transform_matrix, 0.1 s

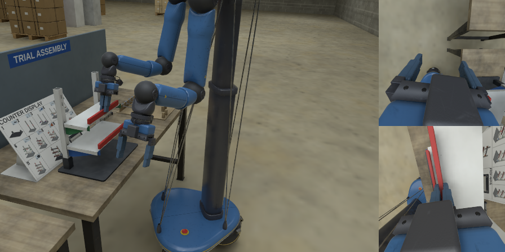R 467 52 1003, 18 30 -94, 86 -50 0, 9. L 378 513 1007, 24 25 -94, 77 -64 3, 94. Base. Camera 436 1386 1537, -25 -87 -42, -97 25 4
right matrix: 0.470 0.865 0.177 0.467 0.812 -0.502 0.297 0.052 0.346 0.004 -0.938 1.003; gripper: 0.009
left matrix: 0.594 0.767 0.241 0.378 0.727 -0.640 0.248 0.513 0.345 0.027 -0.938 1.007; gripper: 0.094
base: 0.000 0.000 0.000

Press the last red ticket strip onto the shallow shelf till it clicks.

right matrix: 0.470 0.865 0.176 0.468 0.812 -0.502 0.299 0.052 0.347 0.002 -0.938 1.001; gripper: 0.000
left matrix: 0.594 0.767 0.240 0.378 0.727 -0.640 0.249 0.513 0.345 0.027 -0.938 1.007
